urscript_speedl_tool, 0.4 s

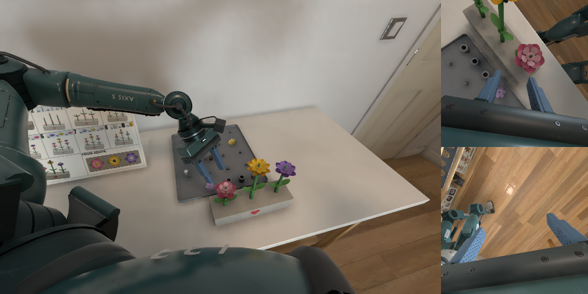R 575 208 -139, 0 100 0, 90 0 -44, 110. L -15 390 299, 41 87 -29, -58 0 -82, 47. Base. Head 26 44. Camera 1357, 0 70 72, 100 0 0

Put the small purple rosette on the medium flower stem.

speedl(in_tool([0.000, 0.000, 0.000, 0.00, 0.00, 0.00]), a=5) # right
rq_move(0) # right
speedl(in_tool([-0.103, -0.036, 0.044, -0.51, -0.01, 0.91]), a=5) # left
rq_move(146) # left
set_base([0.000, 0.000, 0.000])
set_head([0.00, 0.00])
